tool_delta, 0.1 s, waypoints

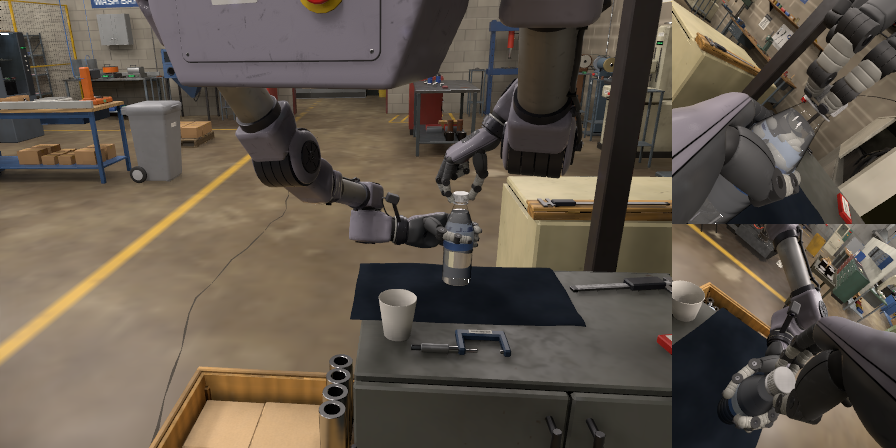R 256 315 1034, 0 100 0, -99 0 12, 26, tips 9 30 123, 23 71 126, 5 70 125, -12 43 56, -28 41 51. L 274 400 1014, 78 14 -61, -61 0 -79, 26, tips 15 -25 122, 22 -69 124, 5 -64 124, -13 -72 121, -37 -90 109. Base. Camera 515, -1 34 94, 100 3 0

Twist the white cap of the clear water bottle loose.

R498501500500501426498t499501500i500497499m500499500r500500500l500500500 L499501499500500500485t501472492i499518495m500506498r500505499l499501500 B500500500
